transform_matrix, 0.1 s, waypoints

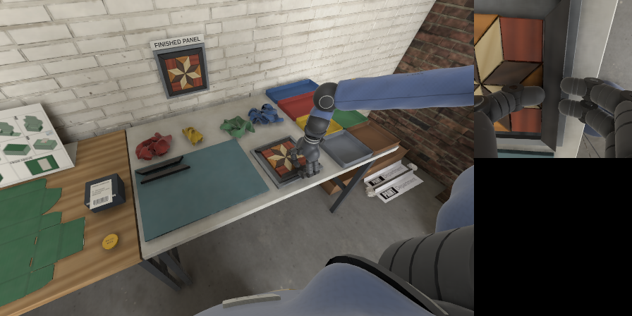R 570 -472 836, 0 2 -100, -99 -15 0, 18, tips 0 -22 159, 15 18 160, -15 18 160. Camera 130 -34 1536, 63 -21 -74, -31 -95 0
matrix: 0.150 -0.989 -0.004 0.570 -0.989 -0.150 0.018 -0.472 -0.019 0.001 -1.000 0.836; gripper: 0.018; thumb: 0.000 -0.022 0.159; index: 0.015 0.018 0.160; middle: -0.015 0.018 0.160

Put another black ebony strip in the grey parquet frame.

matrix: 0.151 -0.989 -0.002 0.572 -0.988 -0.151 0.020 -0.471 -0.020 -0.001 -1.000 0.835; gripper: 0.003; thumb: 0.000 -0.013 0.154; index: 0.015 0.010 0.156; middle: -0.015 0.010 0.156
